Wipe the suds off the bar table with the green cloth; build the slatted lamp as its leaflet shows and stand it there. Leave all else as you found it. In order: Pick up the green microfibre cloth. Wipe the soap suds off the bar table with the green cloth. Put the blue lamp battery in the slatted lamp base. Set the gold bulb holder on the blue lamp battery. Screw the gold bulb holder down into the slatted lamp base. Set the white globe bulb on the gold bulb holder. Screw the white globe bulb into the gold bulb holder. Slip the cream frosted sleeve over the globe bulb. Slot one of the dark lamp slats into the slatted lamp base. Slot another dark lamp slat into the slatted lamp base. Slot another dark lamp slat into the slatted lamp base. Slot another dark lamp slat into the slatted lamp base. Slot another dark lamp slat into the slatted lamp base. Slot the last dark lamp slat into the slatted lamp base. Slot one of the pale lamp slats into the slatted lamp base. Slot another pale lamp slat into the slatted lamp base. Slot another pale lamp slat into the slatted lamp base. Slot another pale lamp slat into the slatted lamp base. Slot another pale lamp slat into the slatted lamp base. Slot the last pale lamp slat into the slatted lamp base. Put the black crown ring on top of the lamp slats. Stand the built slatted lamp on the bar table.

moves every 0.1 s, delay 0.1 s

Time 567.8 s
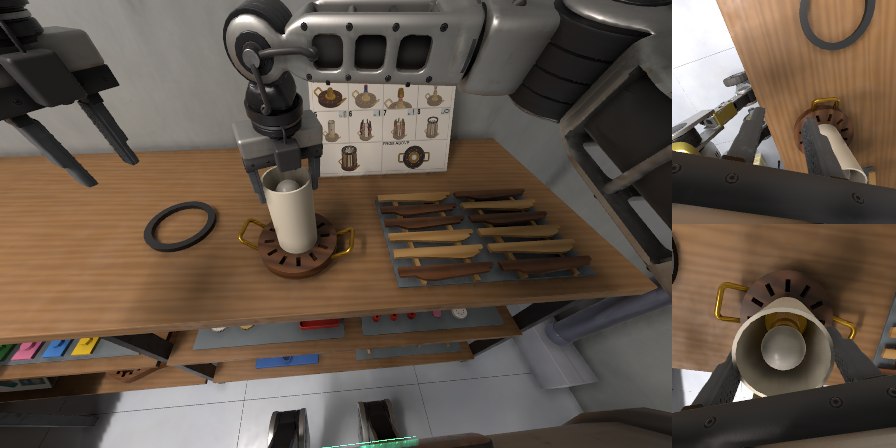C548 R478565328494599512591500541082e553511310 L430541309500600500543500590040e381510261 E495548

R500502501
R500505501
R500508501
R500511501
R500513501
R500514501
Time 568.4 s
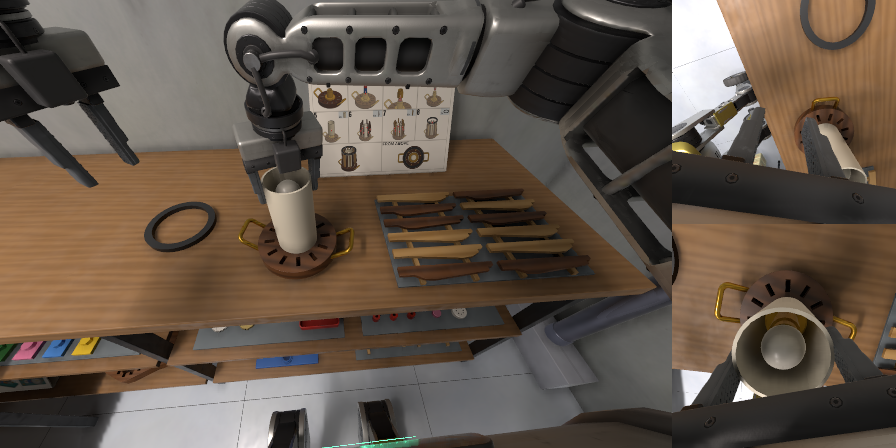C548 R478565329494599513591500541082e553512311 L430541309500600500543500590040e381510262 E495548

R500515502
R500516502
hold
R500515501
hold
R500515501
R500516501
hold
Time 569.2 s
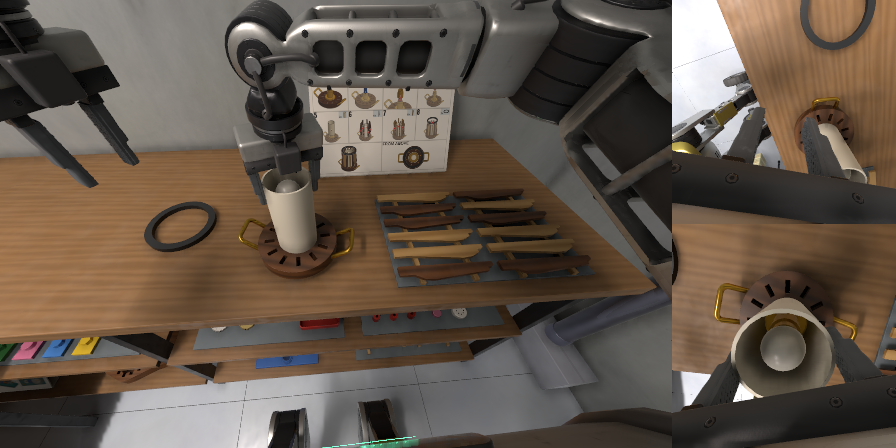C548 R478566329494599514592500540082e553512311 L430541309500600500543500590040e381510262 E495548

hold
R500515501
hold
R500516501
hold
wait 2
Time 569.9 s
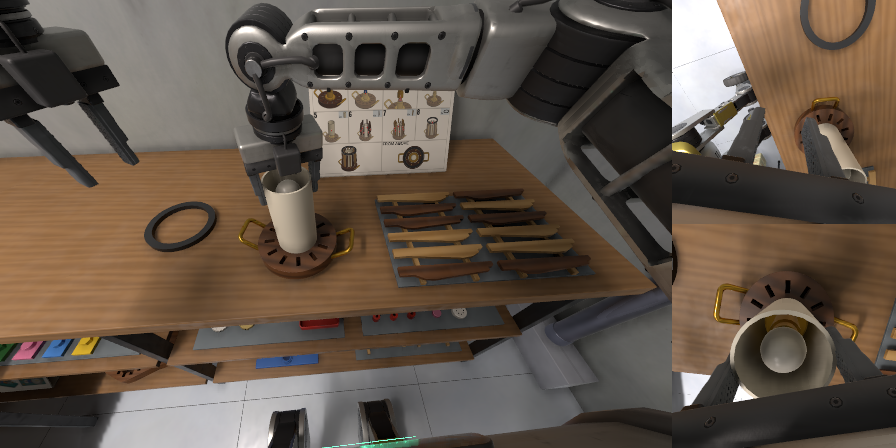C548 R478567329494599514592500540082e553512311 L430541309500600500543500590040e381510262 E495548

R500516501
hold
hold
R500516500
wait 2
R500504501499499500500
R500506501498499499500
R500507500
hold
